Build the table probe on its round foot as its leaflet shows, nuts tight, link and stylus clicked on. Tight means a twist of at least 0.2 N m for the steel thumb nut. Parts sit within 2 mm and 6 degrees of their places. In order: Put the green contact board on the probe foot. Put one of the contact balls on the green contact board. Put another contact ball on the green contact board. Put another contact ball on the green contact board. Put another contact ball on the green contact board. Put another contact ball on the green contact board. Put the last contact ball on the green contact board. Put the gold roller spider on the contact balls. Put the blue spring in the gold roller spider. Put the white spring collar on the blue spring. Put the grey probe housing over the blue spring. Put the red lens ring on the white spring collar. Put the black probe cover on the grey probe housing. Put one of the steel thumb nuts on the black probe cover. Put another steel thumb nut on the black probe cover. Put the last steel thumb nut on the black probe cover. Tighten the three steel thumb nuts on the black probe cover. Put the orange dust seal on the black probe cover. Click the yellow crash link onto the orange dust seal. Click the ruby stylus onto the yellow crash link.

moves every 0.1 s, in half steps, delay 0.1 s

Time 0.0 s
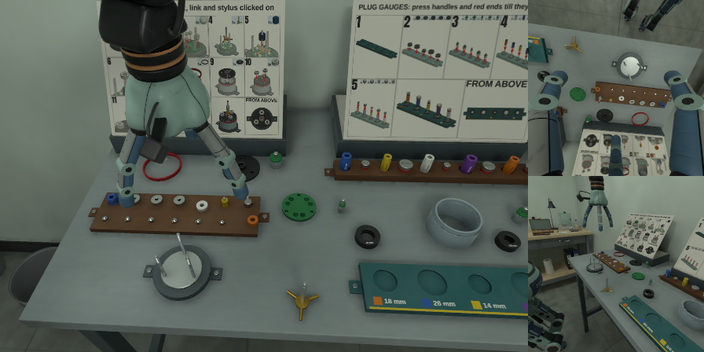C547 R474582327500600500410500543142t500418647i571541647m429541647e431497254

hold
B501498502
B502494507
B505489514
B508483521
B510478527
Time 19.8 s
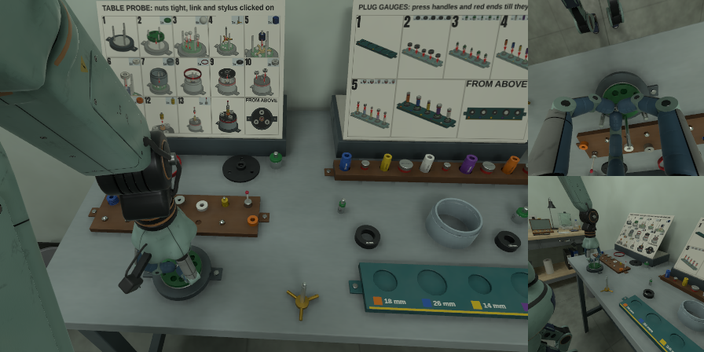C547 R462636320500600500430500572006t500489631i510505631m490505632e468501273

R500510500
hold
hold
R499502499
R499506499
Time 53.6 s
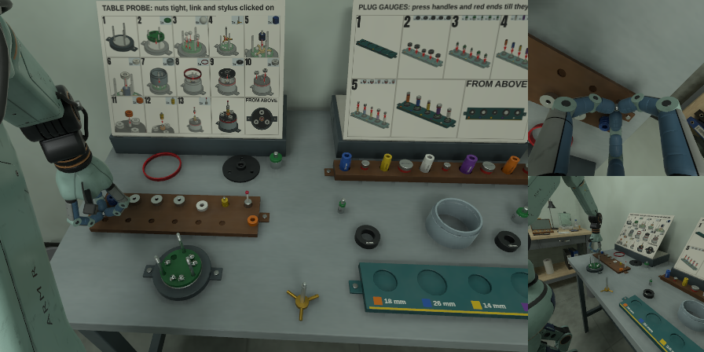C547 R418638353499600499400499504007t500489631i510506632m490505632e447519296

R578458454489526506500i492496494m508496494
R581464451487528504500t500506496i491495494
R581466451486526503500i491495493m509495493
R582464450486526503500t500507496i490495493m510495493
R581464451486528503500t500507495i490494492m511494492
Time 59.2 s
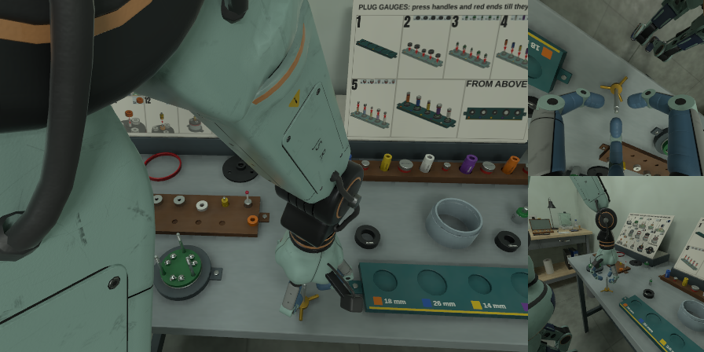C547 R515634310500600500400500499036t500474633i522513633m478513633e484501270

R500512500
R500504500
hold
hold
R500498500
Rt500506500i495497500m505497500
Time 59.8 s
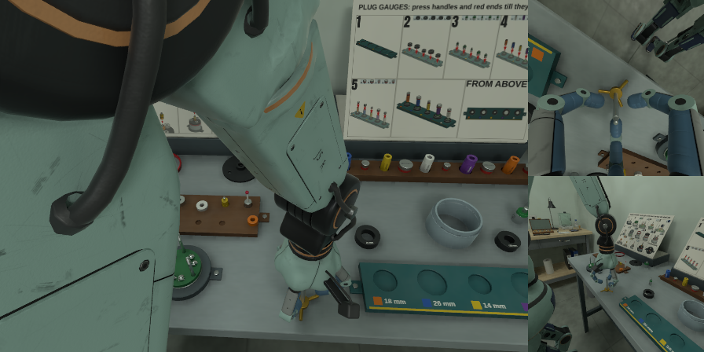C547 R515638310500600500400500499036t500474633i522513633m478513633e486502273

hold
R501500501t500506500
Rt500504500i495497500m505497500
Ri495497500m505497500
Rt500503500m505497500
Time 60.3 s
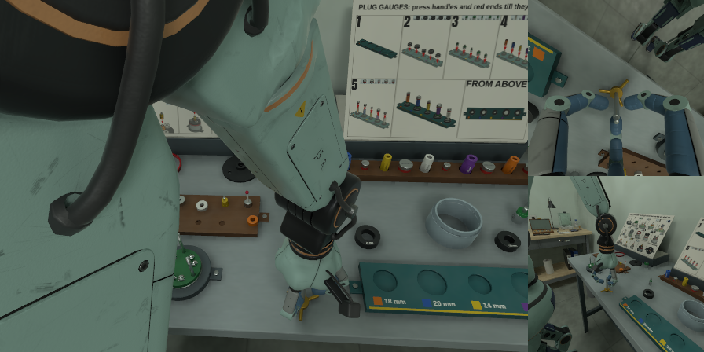C547 R515637311500600500400500499024t500481633i517510633m483510633e486502273

Rt500504500i495497500m505497500
Rt500504500i495497500m505497500
Rt500504500i495497500m505497500
Rt500505500i495497500m505497500
Rt500505499i495497499m505497499
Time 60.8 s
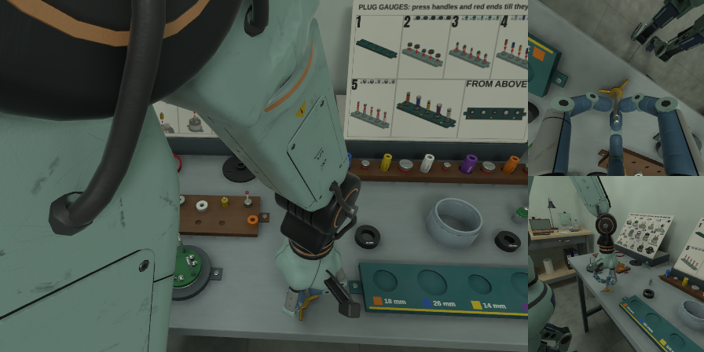C547 R515637311500600500400500499009t500486633i510506633m490506633e486502273

Rt500505500i500500499m500500499
Rt500503497i495497495m505497495
R500500500t500506495i490494491m510494491
Rt500508493i485491488m515491488
Rm513492490
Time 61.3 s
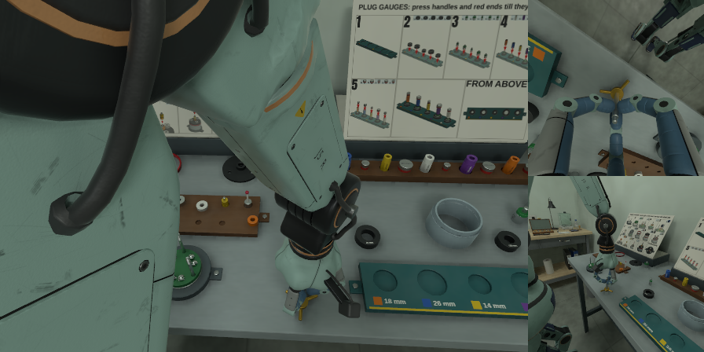C547 R515637311500600500400500499003t500489632i508505632m492505632e486502273

Ri487492490m513493490
hold
hold
R500476500
R499448499
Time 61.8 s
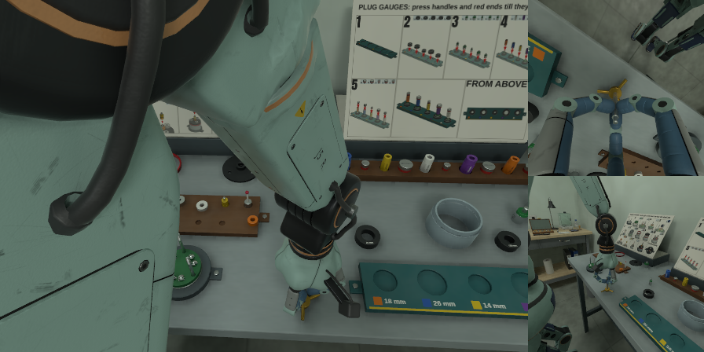C547 R515637311500600500400500499003t500489632i508504632m493504632e486502273

R500424497
R499410499
R487406504
R470414510
R442436518499498501500
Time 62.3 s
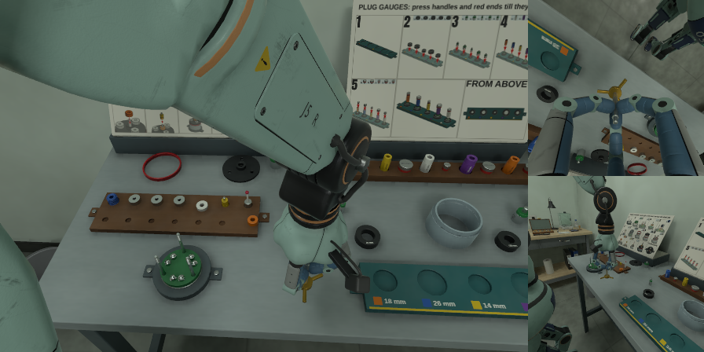C547 R514617311500600500400500499003t500489632i508504632m493504632e476496258

R418458522499496501500
R408472524500494500500
R405476524501494501500
R404476525500496503500
R402474526500496503500
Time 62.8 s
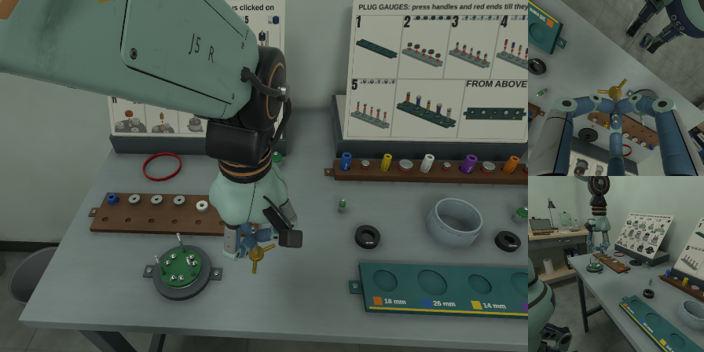C547 R493605316501600500400501496003t500489632i508504632m493504632e470494247

R404472528500494503500
R402474529
R405490529500496503500
R414510526500496503500
R446550517500496503500
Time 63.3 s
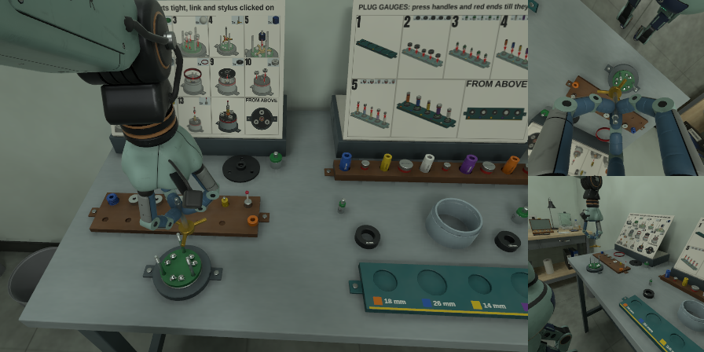C547 R467599323501600500400501492003t500489632i508504632m493504632e470494247

R476586507
R496600501
R501598499
R501584499
R500566500
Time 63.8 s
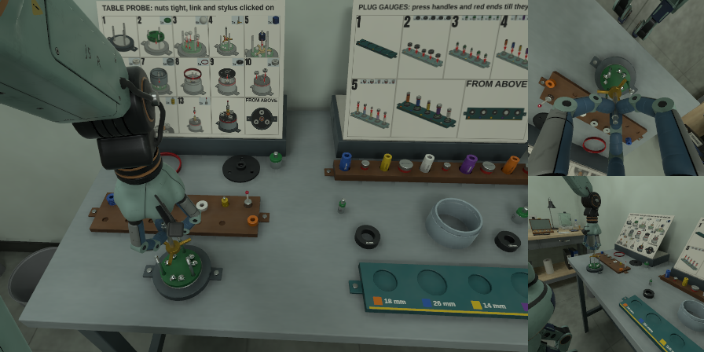C547 R460619325500600499401500490003t500489632i508504632m493504632e468497263

R500536500
hold
Rt500509494i486493489m513494491
hold
R500500500500502500500
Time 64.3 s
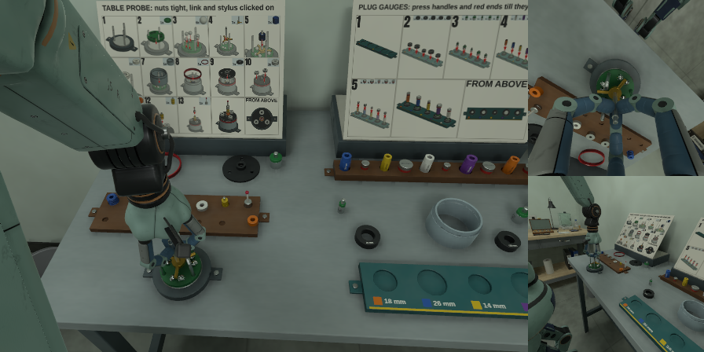C547 R460628325500600500400500490003t500489632i508504633m493504632e468499270

R501504501497506500500
R501508501494510500500
R500508503
R499508501
R500508500
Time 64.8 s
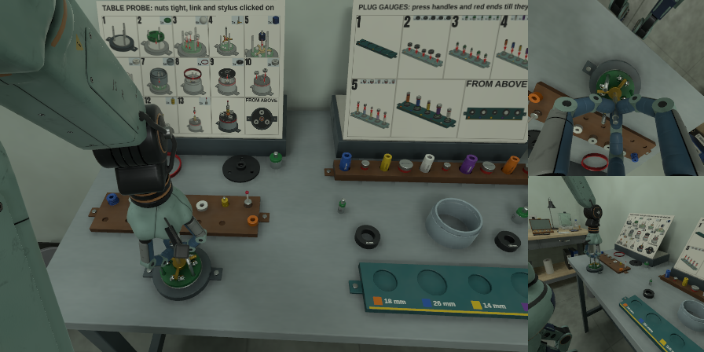C547 R460630326500600497400500495003t500489632i508505633m493504632e467500272

R500508500
hold
R500500500
hold
R500500500
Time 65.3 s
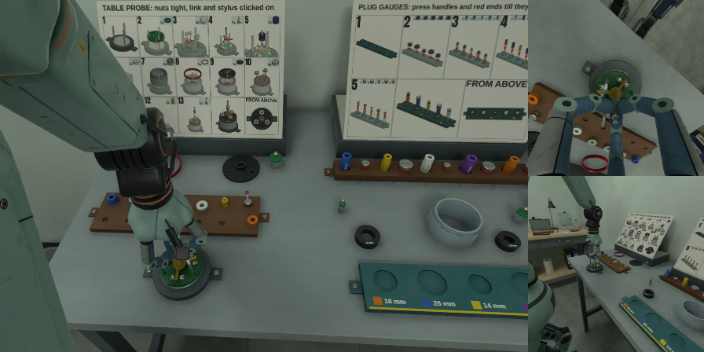C547 R460631326500600497400500495003t500489632i508505633m493505633e467501273

hold
hold
hold
hold
hold
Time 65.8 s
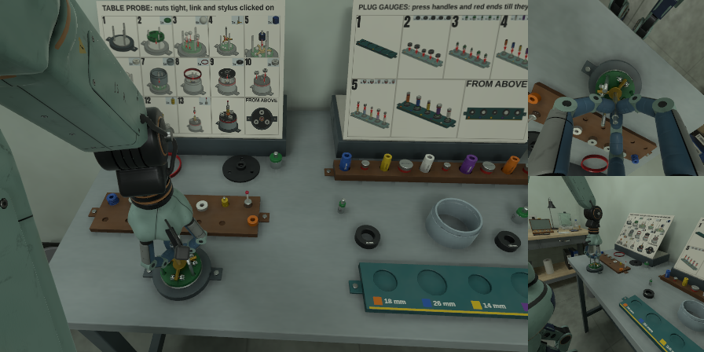C547 R460631326500600497400500495003t500489632i508505633m493505633e467501273

hold
Rt500505496i491496494m508496495
Rt500501499i498499499m502499499
Rt500498500i501501500m499501500
Rt500496500i503502500m497502500
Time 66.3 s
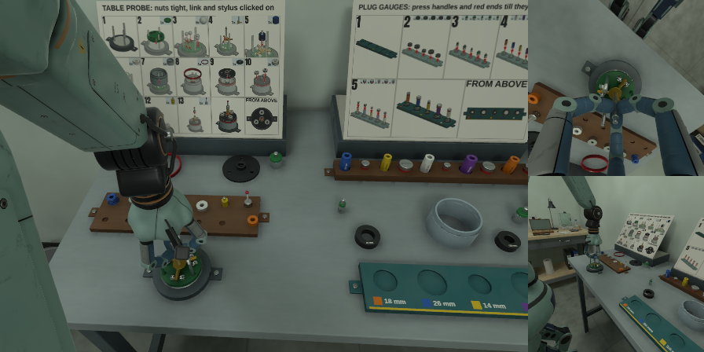C547 R460630326500600497400500495004t500489632i508505633m493505633e467501273

Rt500492500i508504499m492505499
Rt500489500i511506499m488506499
Rt500494500i508504500m492504500
Rt500498500i504502500
hold
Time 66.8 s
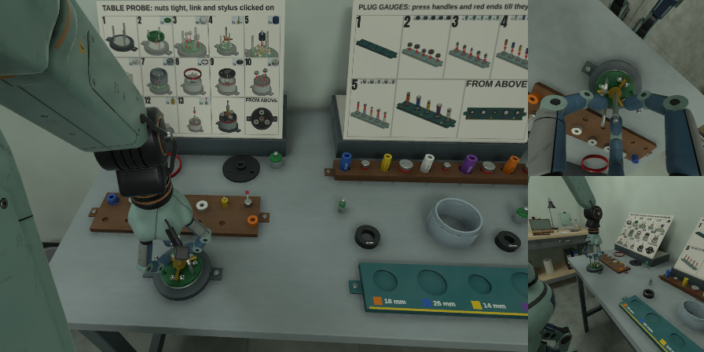C547 R460631326500600497400500495026t500478632i518510632m482510632e467501273

Rt500501500
R499490499t500494500i505503500m494503500
R499466499
R496440501
R487420510499498501500m498501500
R470428527499492501500
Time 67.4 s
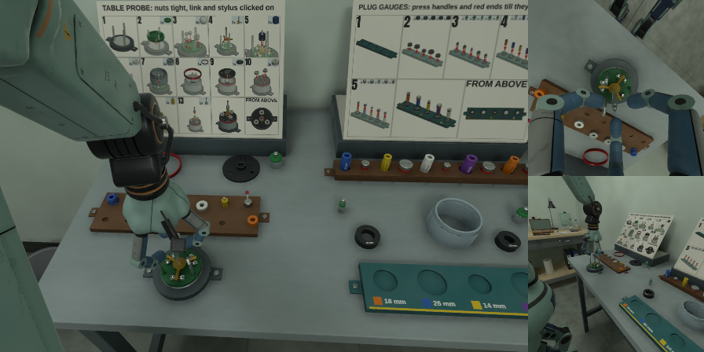C547 R459623325500600498400500495037t500473633i522513632m477513632e468498267

R445472552500482500500
R428514572500478500500
R422534577501476501500
R423538573503476500500
R426536570503476500500
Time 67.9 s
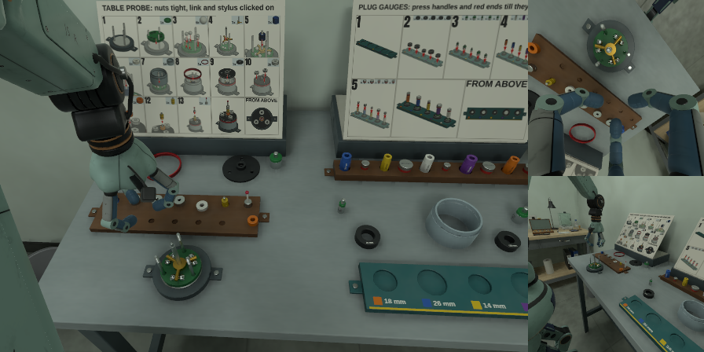C547 R444618340500600497402499479038t500473632i523513632m477513632e463502275

R423536573503476503500
R422538575503476503500
R422540572504476501500
R423546570504476501500
R436556558503480500500
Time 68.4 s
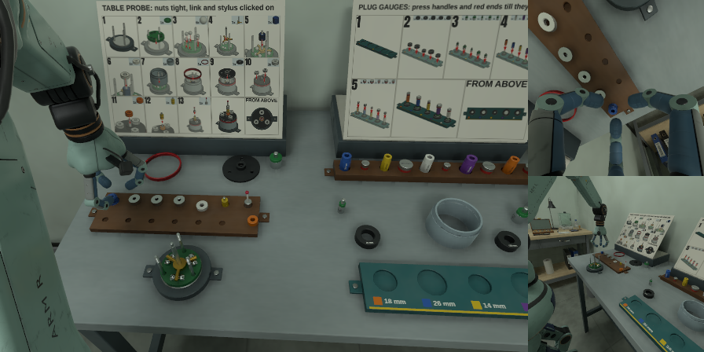C547 R424628359500600499409500458038t500473632i523513632m477513632e451515294

R462566535501488501500
R484566515
R497552506
R501532501
R500516500
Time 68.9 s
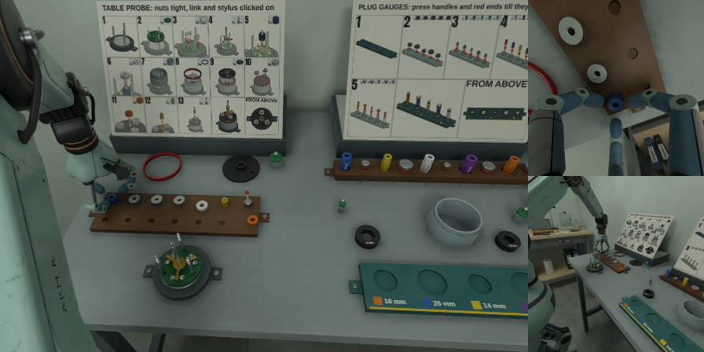C547 R414643368500600499414500450038t500473632i523513632m477513632e444529305

R500504500
hold
hold
R504502499
R506502497t500506500i496498500m504498500
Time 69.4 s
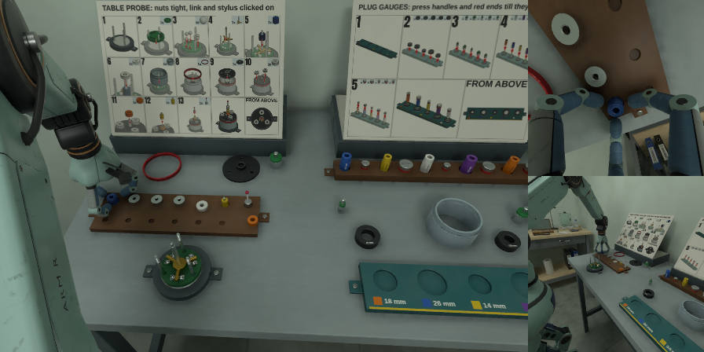C547 R414645368500600500414500450038t500473632i523513632m477513632e444529306

hold
R501500499i496498500m504498500
Rt500503500i496498500m504498500
Rt500502500i496498500m504498500
Rt500503500i496498500m504498500
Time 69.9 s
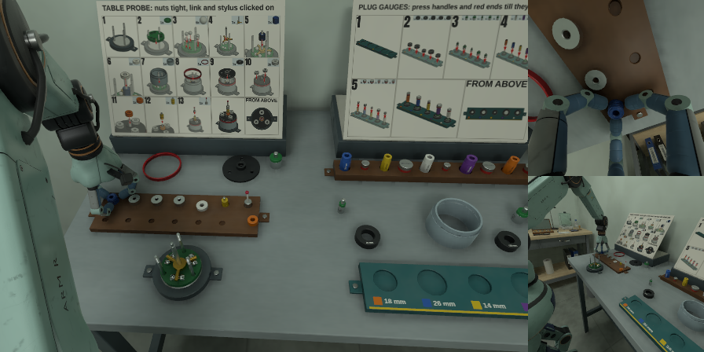C547 R415645367500600500414500450026t500479633i518511632m482511632e444529305

Rt500503500i496497500m504498500
Rt500504500i496497500m504497500
Rt500504500i496497500m499500500
Rt500500499i499499499m502499499
Rt500502497i495498496m506497496
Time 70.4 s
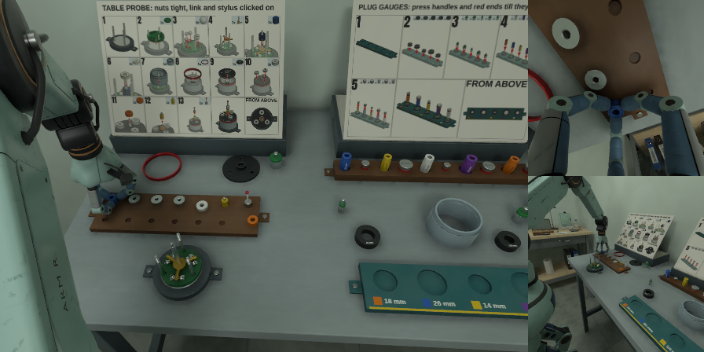C547 R415645367500600500414500450019t500483633i514508633m484509633e444529305

Rt500503497i494497495m509495495
Rm507496496
Ri495497497
hold
hold
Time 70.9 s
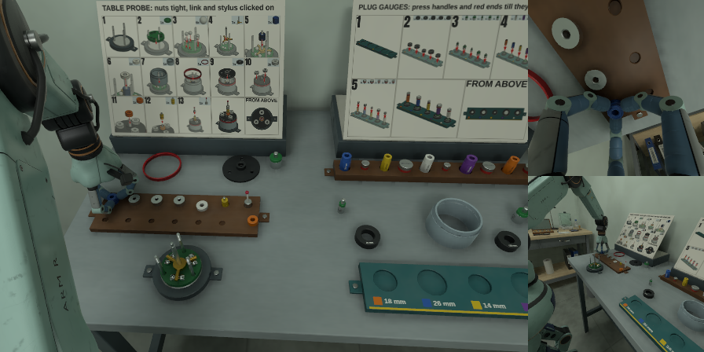C547 R415645367500600500414500450017t500483632i514508632m485508632e444529305

R504476496
R513452490
R534442469t500504498i494497497m507497496
R555444448
R571452435i494497496
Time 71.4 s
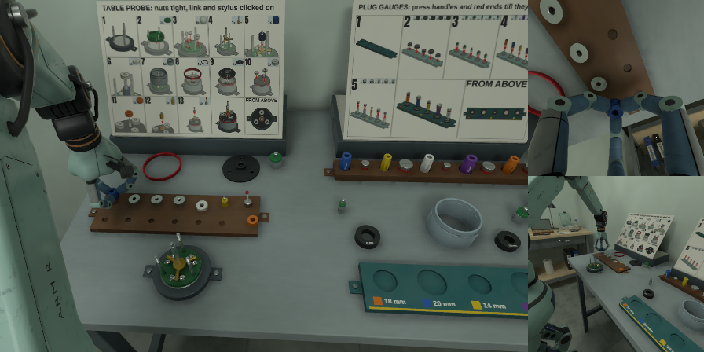C547 R420635363500600500414500450017t500483632i514508632m485508632e447522301

R578460428i493497496m508496495
R578466425t500505497i492496495m509495494
R577468427
R577468427
R577466427
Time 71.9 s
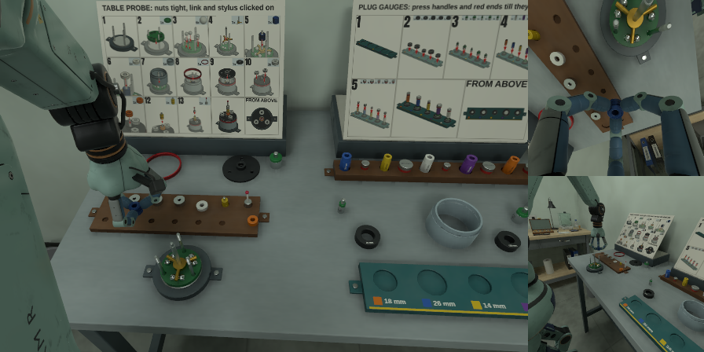C547 R441625343499600500414499450017t500483632i514508632m486508632e460506283

R577464427
R571468430
R555484445
R538500462
R520504483
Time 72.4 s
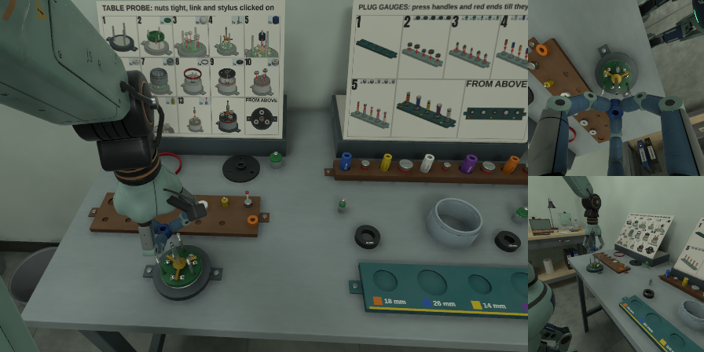C547 R459618326499600500414499450017t500483632i513508632m486508632e468497263

R507502496
hold
hold
hold
R497504503
R494508506
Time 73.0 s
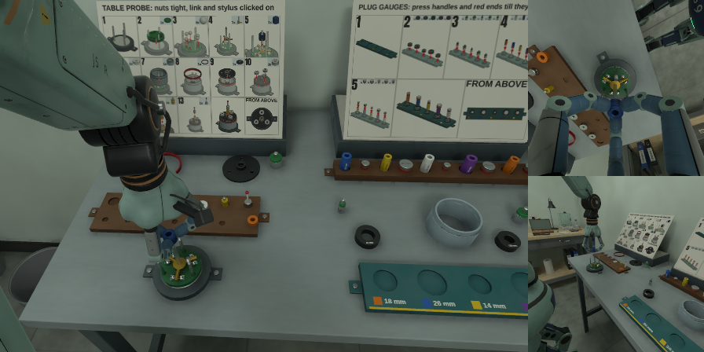C547 R461619325500600500414500450017t500483632i513508632m486508632e469497262

R496510504
R499510501
R501510501
R501512501
R500512500
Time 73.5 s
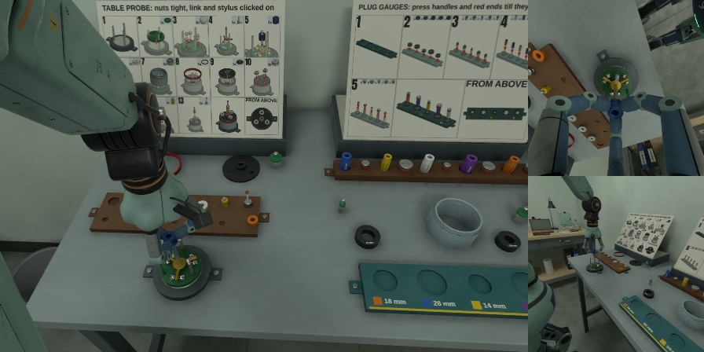C547 R460622325500600500414500450017t500483632i513508632m486508632e468497264

R500510500
R500510500
R500510500
R500508500
hold
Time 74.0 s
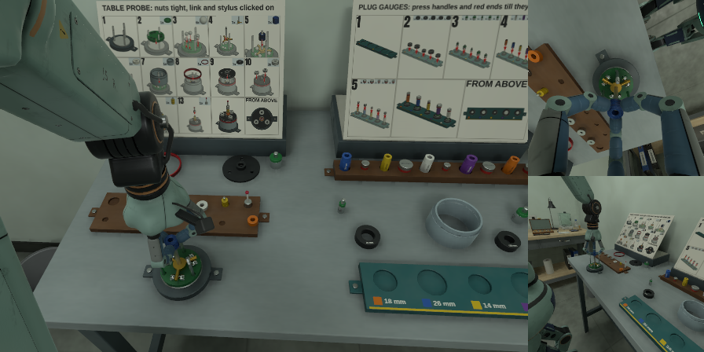C547 R460624325500600500414500450017t500483632i513508632m486508632e468498267

R500500500
hold
R500502500
R500518500
R500536500
R499546501
R499546501
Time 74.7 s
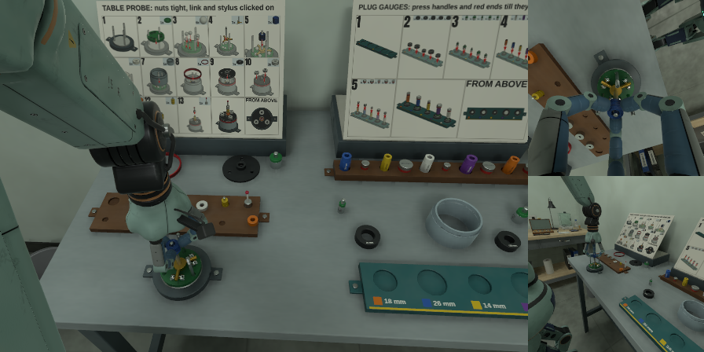C547 R460629325500600499414500450017t500483632i513508632m486508632e468500270

R500536500
R500524500
R500512500
R500504500
Rt500504498i494496496m507497495
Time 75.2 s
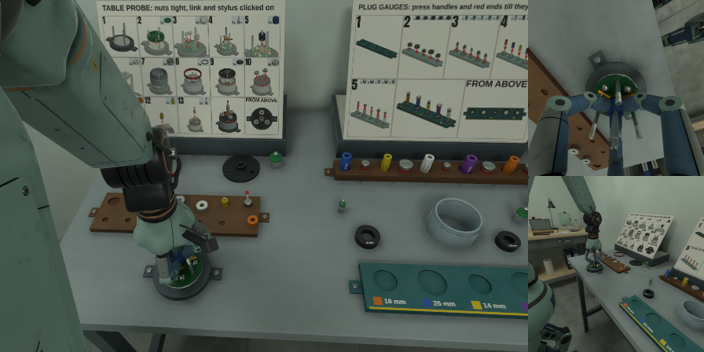C547 R460637325500600499414500450017t500483632i514508632m486508632e467503277

Rt500503499i495497497m506498496
Rt500502499i496498498m505498497
Rt500501499i498499499m502499499
Rt500499500i501501500m499500500
Rt500497500i502502500m497501500
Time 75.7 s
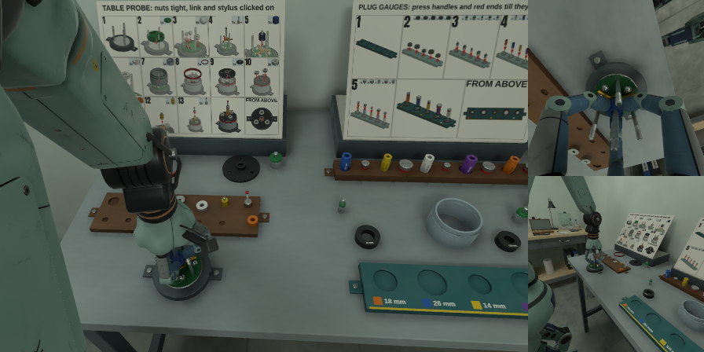C547 R460637325500600500414500450018t500482632i514508632m486508632e467503277

Rt500495500i504503500m496502500
Rt500493500i507504500m494504500
Rt500496500i506503500
Ri503502500m497502500
hold
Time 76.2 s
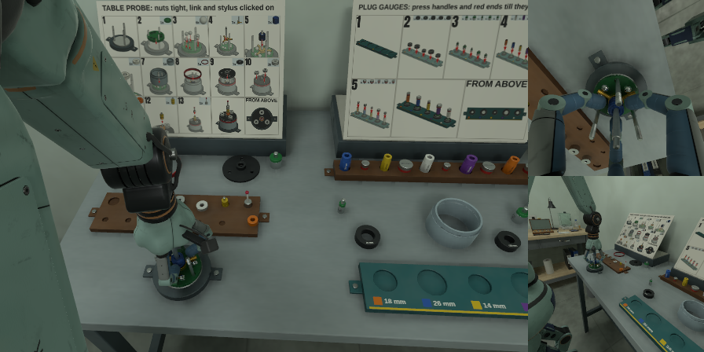C547 R460637326500600500414500450032t500475632i520511632m480512632e467503277

hold
R500496500t500497500i503502500m498501500
R499474501
R500446503
R501418501500502500500
R503406506500506500500
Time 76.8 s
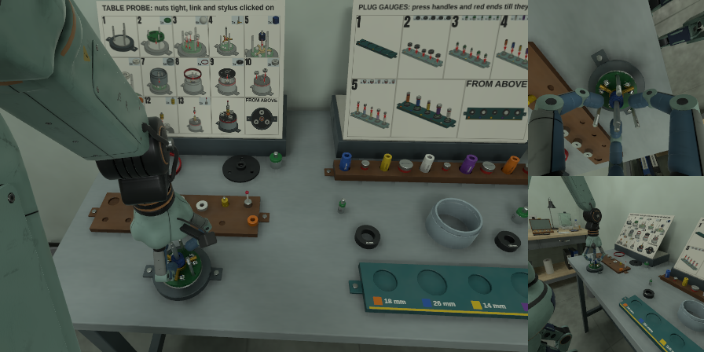C547 R460631326500600500414500450038t500473632i523514632m477513632e467500272

R504444530500524500500
R508494559500542500500
R509528578499550499500
R511542579499552499500
R509546578500552500500
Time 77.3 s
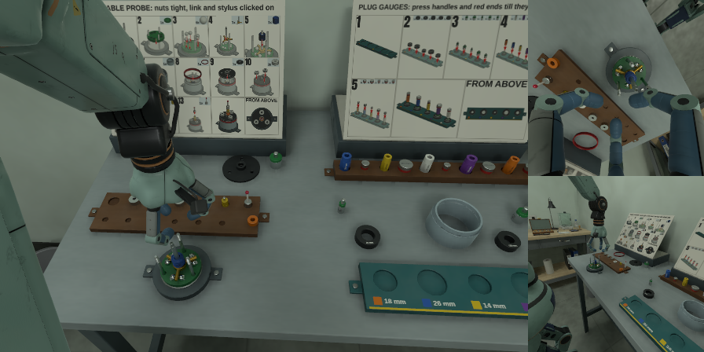C547 R461621337500600500403500475039t500473632i524514632m477513632e468500272

R508544576501552501500
R508548579503552500500
R511552576501550499500
R510556561501540499500
R507556541503528500500
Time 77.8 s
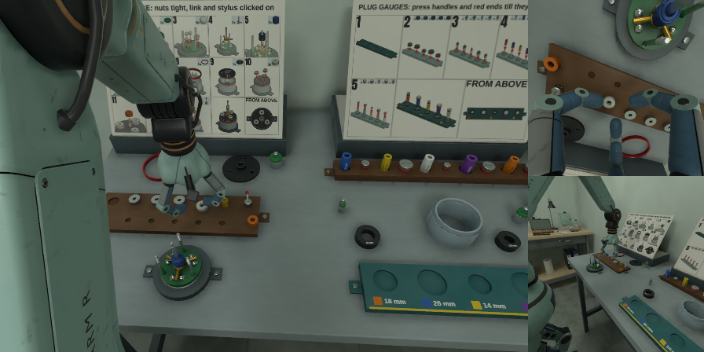C547 R464634358500600499403500523039t500473632i524514632m477513632e468513294

R503546517
R500534503
R499518499
R499506499500500500500
hold
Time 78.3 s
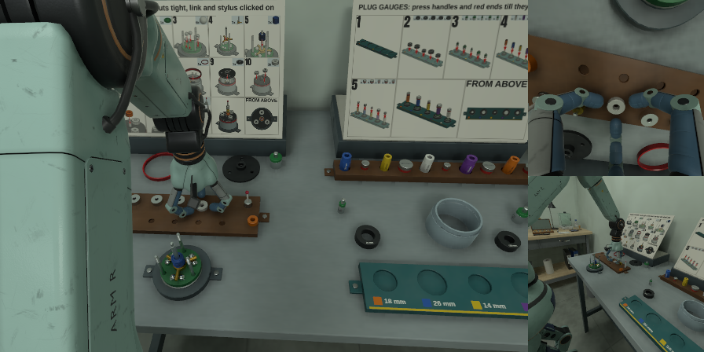C547 R465645363500600500406500535039t500473632i524514632m477513632e468520302

hold
R501502496
R501504493
R500504494
hold
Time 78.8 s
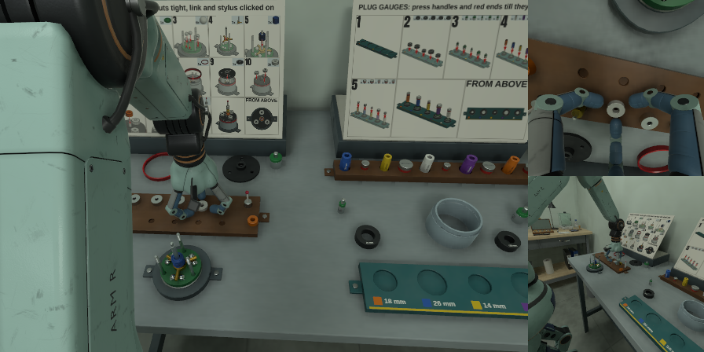C547 R465646362500600500406500535039t500473632i524514632m477513632e468520302

Ri500500501m499501501
Rt500506501i496498501m504498501
hold
Ri496497500
Rt500503500i496497500m504498500
Rt500502500i496497500m504498500
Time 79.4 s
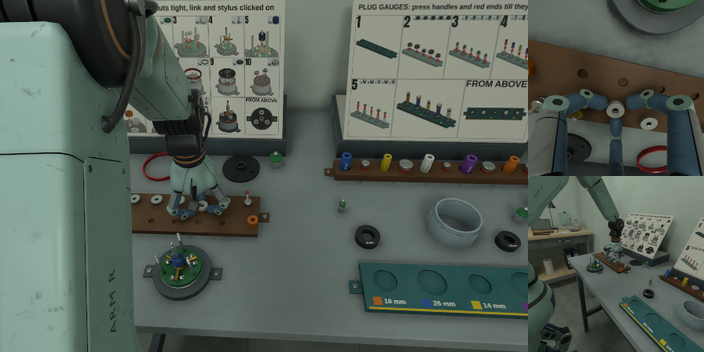C547 R465646362500600500406500535029t500478633i520512633m480511633e468520302

Rt500503500i496498500m504498500
Rt500503500i496498500m504498500
Rt500504500i496498500m504498500
Rt500501499i496498498m504498498
Rt500507495i489494492m511494492
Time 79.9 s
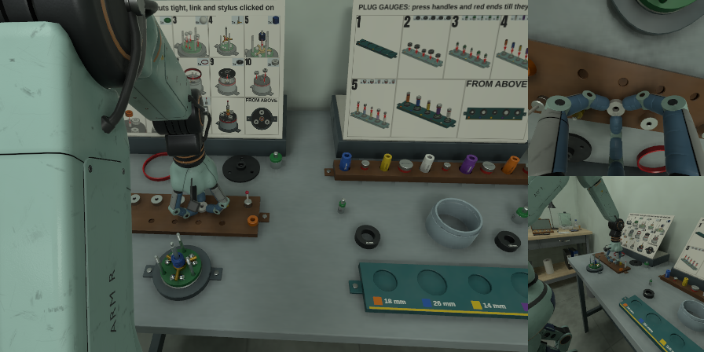C547 R465646362500600500406500535021t500481633i516509633m484509633e468520302

Rt500512491i483490486m517490486
Rt500513491i482490486m517490486
Rt500512492
hold
hold
R499480496500498500500
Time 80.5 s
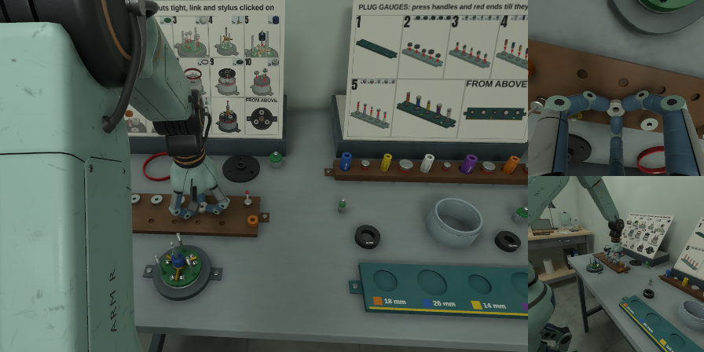C547 R465646362500600500406500535019t500482631i516508632m486509631e468520302

R499460487500496500500
R496444470500488500500
R495438452500478500500
R490440436500470500500
R486448426500466500500
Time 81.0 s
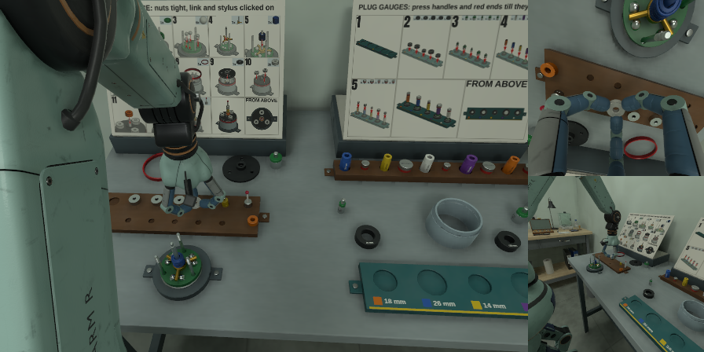C547 R464633354500600500403500523019t500482631i516508632m486509631e468512293

R488452422500464500500
R489454418497462500500
R491458419497464500500
R492466426500466500500
R493490445497474500500
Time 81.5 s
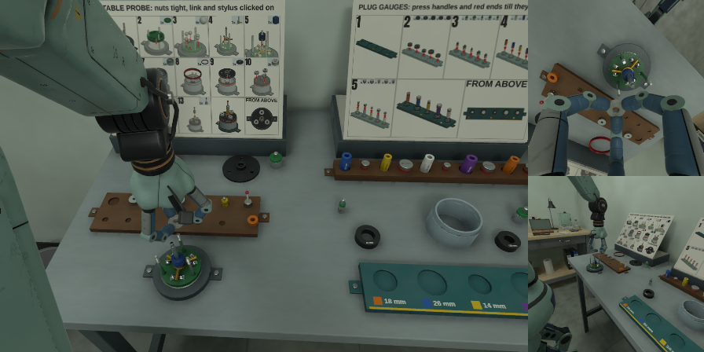C547 R461621332500600501401500490019t500482631i516508632m486509631e468500271

R496510465497484500500
R497512486
Ri482491486m516489487
hold
hold
R501502499496500499500
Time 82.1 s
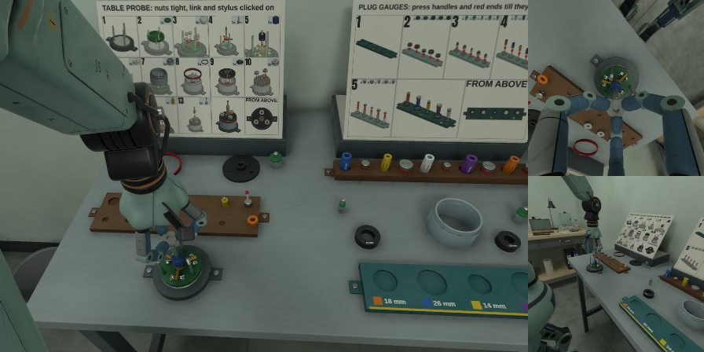C547 R460621326500600500402500479019t500482631i516508632m486509631e468497265

R500504497493500496500
R500508497493500496500
R500508497
R500508500
R500510500
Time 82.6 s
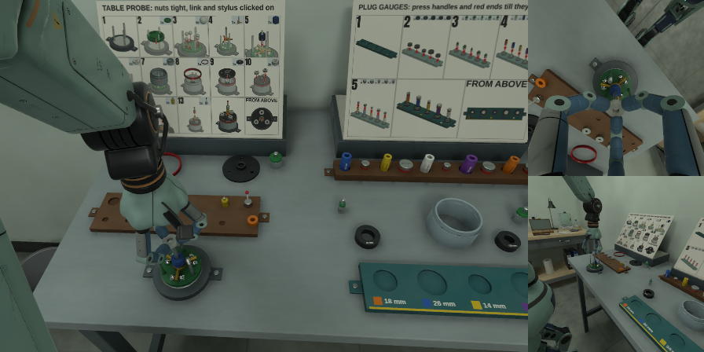C547 R460623325502600496402501479019t500482631i516508632m486509631e468498267

R500510500
R500508500
R500508500
R500510500
R500508500
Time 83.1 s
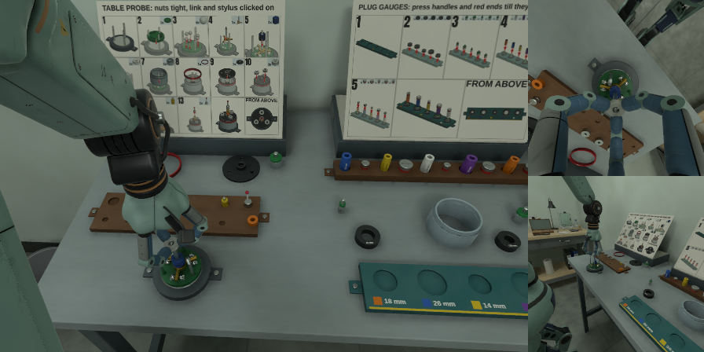C547 R460625325502600496402501479019t500482631i516508632m486509631e467499269

hold
Ri481492486m515488487
hold
hold
hold
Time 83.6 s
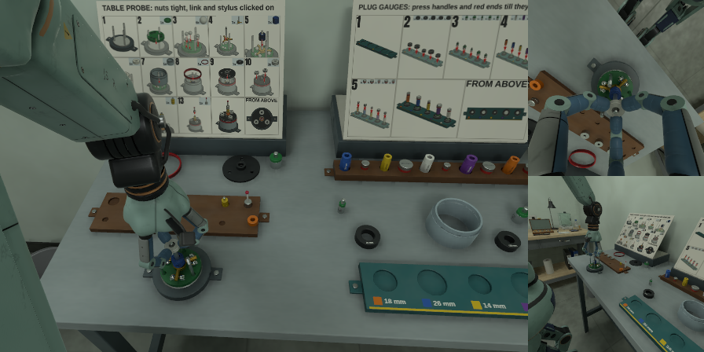C547 R460626325502600496402501479019t500482632i515508631m485509631e467499270

R500514500
R501526499
R500530500
R499526499
R499522499
